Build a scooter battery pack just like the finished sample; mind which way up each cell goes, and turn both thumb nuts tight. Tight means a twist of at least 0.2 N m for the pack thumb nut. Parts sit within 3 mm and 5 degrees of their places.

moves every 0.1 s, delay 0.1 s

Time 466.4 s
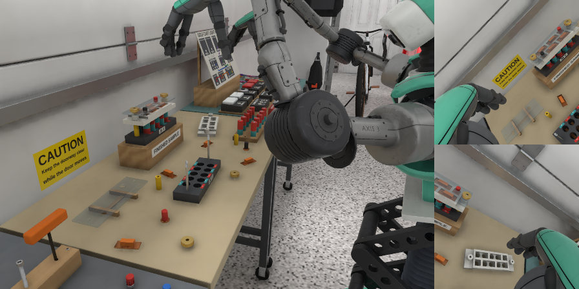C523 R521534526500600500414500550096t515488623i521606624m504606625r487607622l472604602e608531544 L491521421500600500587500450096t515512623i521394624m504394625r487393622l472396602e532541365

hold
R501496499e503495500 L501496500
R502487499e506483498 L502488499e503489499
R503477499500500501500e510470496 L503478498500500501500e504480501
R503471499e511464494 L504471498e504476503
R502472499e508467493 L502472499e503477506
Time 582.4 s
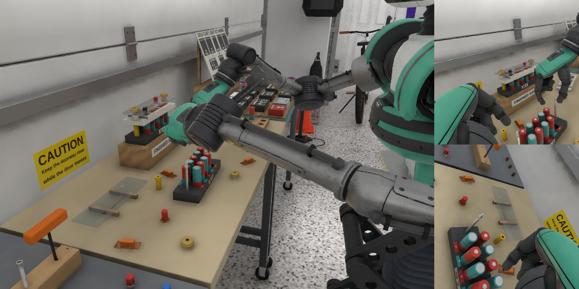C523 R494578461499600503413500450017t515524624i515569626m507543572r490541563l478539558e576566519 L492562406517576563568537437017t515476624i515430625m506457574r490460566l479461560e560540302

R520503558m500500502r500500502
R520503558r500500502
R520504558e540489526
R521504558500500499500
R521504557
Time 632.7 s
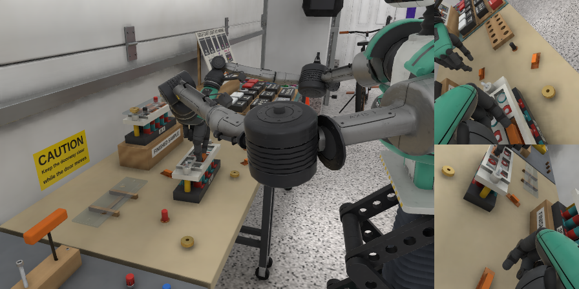C523 R491597520500600500451500413021t515522624i516571625m506544574r491540566l479539559e581558528 L489589448501600499474499403013t515473625i515434625m507455562r490458556l478459551e521543354

R500508498501499500500 Lt500499500i500501500
R499515498 L500499500t500501500i500499500
R499521497500499500500 L500498500t500502500i500499500
R499522497500499500500 L500494500t500502500i500498500
R500519497 L500485499500499500500t500503500i500498500e499490498
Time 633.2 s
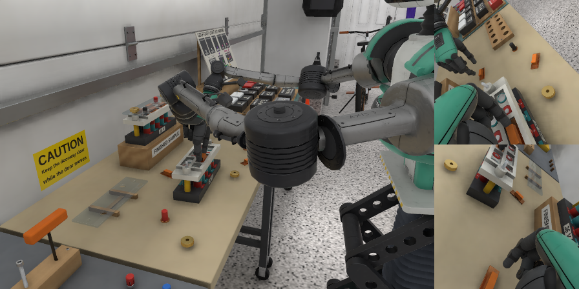C523 R490602519500600500452500412023t515521624i516573625m506544574r490540566l479539560e580559527 L489589448502600499474499403015t515474625i515433625m507455562r490458556l478459551e521543354

R500513499500499500500 L500480493500496500500t500505500i500495500m500501503r500501502l500501501
L500482480500489500500i500497500m500501506r500501504l500501503
L501488469500484500500i500497500m500500507l501502507
R500499499 L501491464501481500500t500501500m500500506r500501506
L501492464501481500500m499500506l500501503
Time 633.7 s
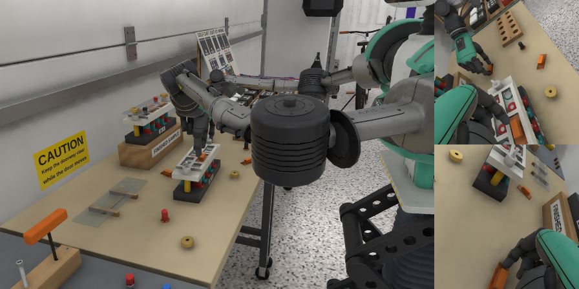C523 R490608519500600500453500412023t515521624i516573625m506544574r490540566l479539560e580561526 L489582441502600499487499401022t515479625i515428625m507456568r490459559l478460554e523538345

L501492465500480500500r500501505l500500502
L501491465499480500500r500500502l500500502e519490463
L501492464499481500500r500500502e520489466
L501492463500481500500m500500501
L501492463500481500500
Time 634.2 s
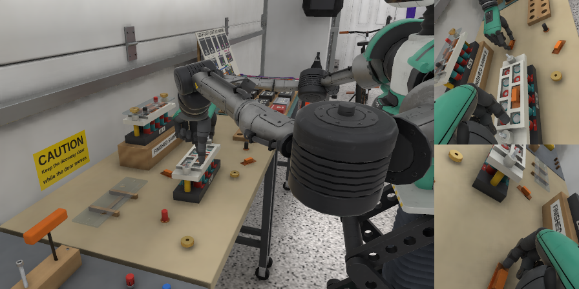C523 R490608519500600500453500412023t515521624i516573625m506544574r490540566l479539560e580561526 L490578424501600500521500402023t515480625i515427625m506456573r490460565l478461559e532535326

L500492464500480500500
L500491464500481500500
L501491464499481500500
L501491464499481500500
L501491465500480500500
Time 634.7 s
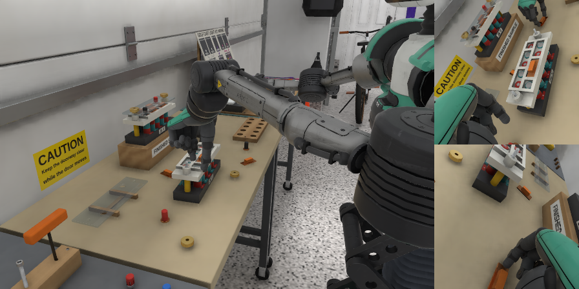C523 R490608519500600500453500412023t515521624i516573625m506544574r490540566l479539560e580561526 L490574405501600500552500415023t515480625i515427625m506457574r490460566l478461559e544532312

L500491465500481500500
L500492468499483500500
L500494474499486500500
L501496482499490500500
L500498491
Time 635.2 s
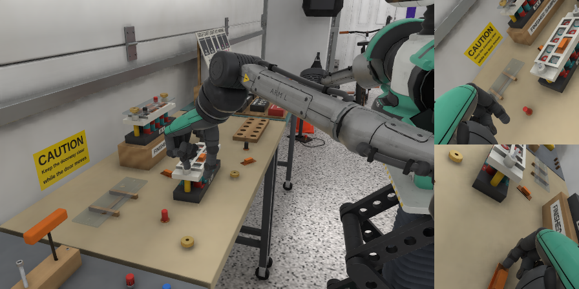C523 R490608519500600500453500412023t515521624i516573625m506544574r490540566l479539560e580561526 L490570389500600500576500434023t515480625i515427625m506457574r490460566l478461559e556531303

L500499498500499500500
hold
hold
R500500500t500502500
R500501500t500505500i500496500
hold
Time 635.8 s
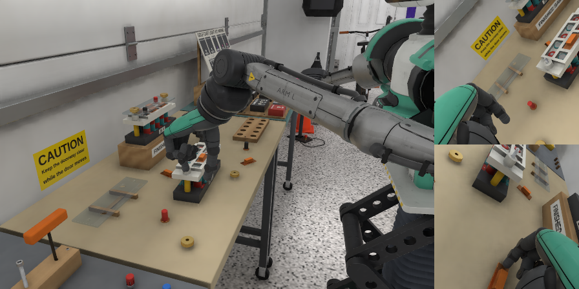C523 R490608519500600500453500412022t515522624i516573625m506544574r490540566l479539560e580561526 L490569387500600500578500438023t515480625i515427625m506457574r490460566l478461559e558530302

Rt500504500
Rt500501500i500499500
Rt500506499i500495499m500500498r500500498l500500499
Rt500507499i500493499m500500497r500500497l500500497
Rm500500497
Rm500500497r500500497l501500497
R501499500t501507498i501492498m500500497r500500497l501501498
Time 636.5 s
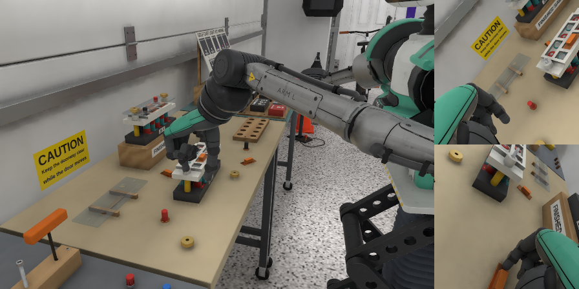C523 R490608519500600501453500412016t515526624i515570625m506544571r490540563l479539557e579561526 L490569387500600500578500438023t515480625i515427625m506457574r490460566l478461559e558530302

R501490500t501508498i501491498m500500497l501501498
R500478499t501509498i501490498m500500497r500500497l500500498e501491506
R500462495500500499500t500511498i501489498m500500497l500500498
R500454487500499498500t500507499i501493499m500500497r500500497l500500498
R500459470500496496500t500505499i500495499m500500497r500501498l500501498
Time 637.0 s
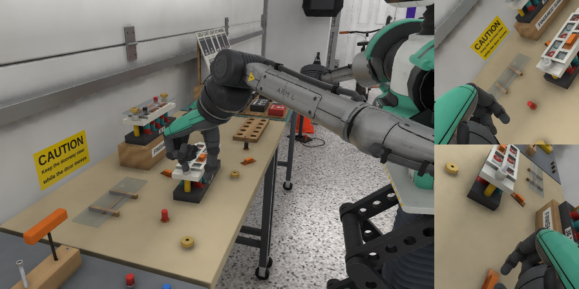C523 R490598517501600501453501412002t516535622i516561624m506544566r490540559l479540554e580558527 L490569387500600500578500438023t515480625i515427625m506457574r490460566l478461559e558530302

R500470456500495493500t499496502i499503502m500500508r500500507l500499506
R501478446500494491500t499497502i499503502
R501479444500494491500t499498502i499501502
R501481443500493492500t500503501i500497501
R501481444499493492500t500504500i500495500m500500501e477491479
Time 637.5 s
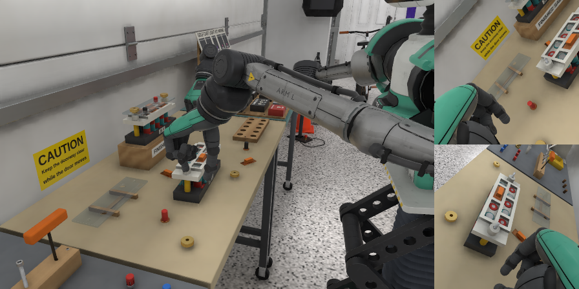C523 R491584494513599502462506408003t515534624i515561626m506543573r490540566l479539559e572554523 L490569387500600500578500438023t515480625i515427625m506457574r490460566l478461559e558530302

R501481444499493491500t500505500i501494500
R501482445500494491500t500505500i501494500
R501493447500494492500t500504500i501494500
R501504453500495493500t500504500
R501517471t500505499i501493498
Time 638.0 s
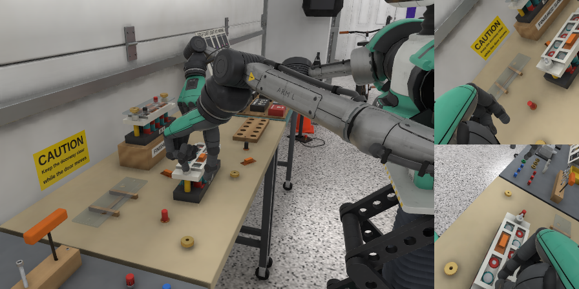C523 R492577467527596504474511404000t515540625i517554626m506543574r490540566l479539560e561550510 L490569387500600500578500438023t515480625i515427625m506457574r490460566l478461559e558530302

R500521489t501510497i502489496m500500497r500500498l500501498
R500517500499500500500t501513495i502486495r500500497l501500497
Rm500500497l501500497
Rm500500497r500500497l501501497
Rm500500497r500500497l500500498
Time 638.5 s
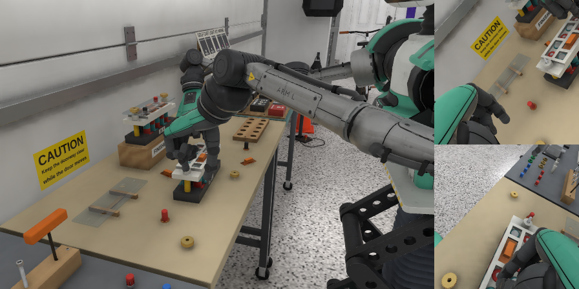C523 R492584462529596504476511404000t514541624i517551625m506543571r490540563l479539557e559553505 L490569387500600500578500438023t515480625i515427625m506457574r490460566l478461559e558530302

Rt502510497i502490497m500500497l500500498
Rm500500497r500500497l500500498
Rt501509497i501492497m500500497
Rt500503499i499500500m500501500r499502500l500501500
Ri499501500m500500504r499501503l500500503
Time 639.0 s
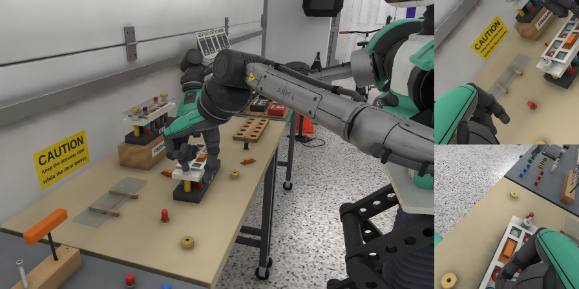C523 R492584462529596504476511404000t514540625i517550625m506544566r491540559l479540553e559553505 L490569387500600500578500438023t515480625i515427625m506457574r490460566l478461559e558530302

Rm500500506r500500505l500499504
Rt502513496i502490496m500500502r500500502l500499502
Rt501507499i501497499r500500499
Rt501504499i500501500m500500501r500501500
Rt501504499r500500502l501500501
Rm500500503r500500503l501500502
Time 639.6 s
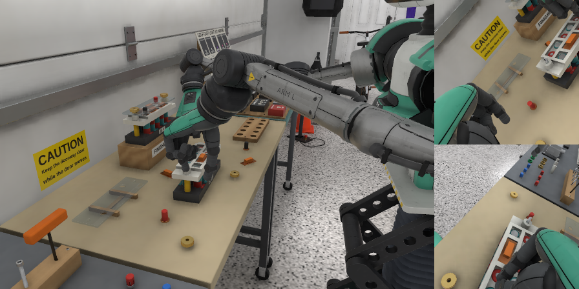C523 R492584462529596504476511404000t514539625i517550625m506544570r490541562l478539557e559553505 L490569387500600500578500438023t515480625i515427625m506457574r490460566l478461559e558530302

Rm500500502
Rm500500502r500500502l500500502
hold
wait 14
R501488500
R501478504500500501500t501501500i500503501
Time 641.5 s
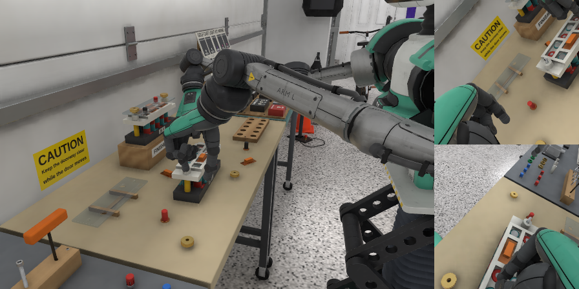C523 R492584462529596504476511404000t514539625i517550625m506544574r490541566l479539560e559553505 L490569387500600500578500438023t515480625i515427625m506457574r490460566l478461559e558530302

R500480521500502504500t501492500i498515502
R500494540500505506500t501483500i498520501
R499506554500507507500t500483499i498521500e520503531
R499512558500506508500t500488499i499515499e522504530
R499514558500506508500i500506498e523504527
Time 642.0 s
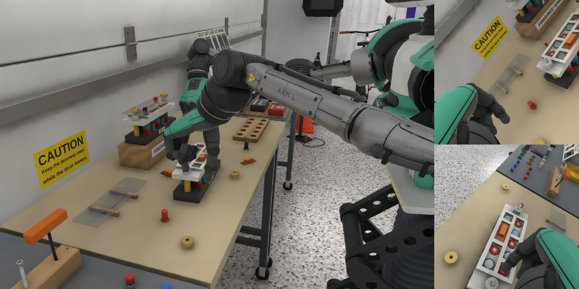C523 R491580478521598502468509406018t515524625i515570627m506544574r490541566l479539560e564552513 L490569387500600500578500438023t515480625i515427625m506457574r490460566l478461559e558530302

R500514558500507508500
R500514558500507508500
R501515559500507509500
R500515558500506509500
R499516554500506508500
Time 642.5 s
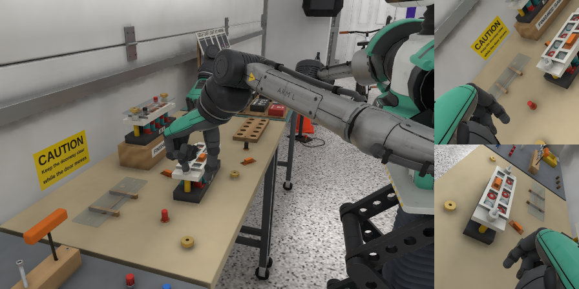C523 R491587507507600500457503410023t515521624i515573625m506544574r490541566l479539560e575554525 L490569387500600500578500438023t515480625i515427625m506457574r490460566l478461559e558530302

R499520536501504505500
R500522518501502503500
R500516504
R500506501
hold
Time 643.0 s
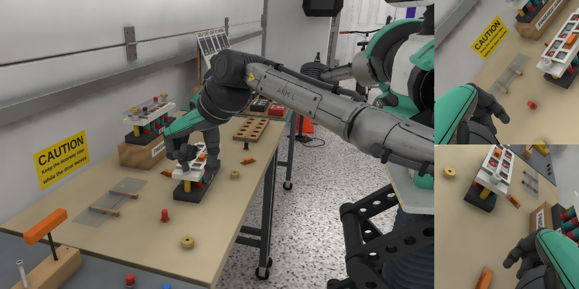C523 R490596520500600500453500412023t515521624i515573625m506544574r490541566l479539560e579557528 L490569387500600500578500438023t515480625i515427625m506457574r490460566l478461559e558530302

hold
R500502499500499500500
R499504499500498500500
R499504499500498500500
R499501499
hold
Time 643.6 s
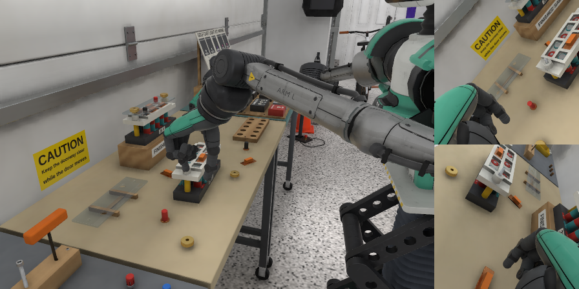C523 R490597520500600500454500411023t515521624i515573625m506544574r490541566l479539560e579557527 L490569387500600500578500438023t515480625i515427625m506457574r490460566l478461559e558530302

hold
hold
R500506499
R501512498
R501520496500499500500
R500522496
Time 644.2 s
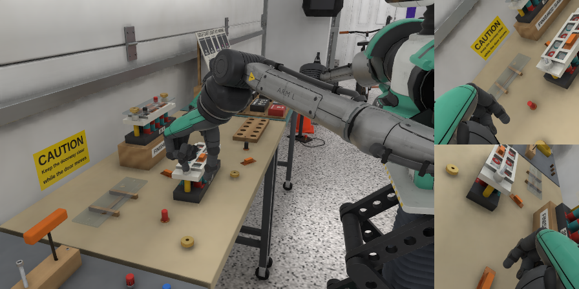C523 R490599519500600500454500411023t515521624i515573625m506544574r490541566l479539560e579558527 L490569387500600500578500438023t515480625i515427625m506457574r490460566l478461559e558530302

R500521497
R500515499
R500509499
hold
hold
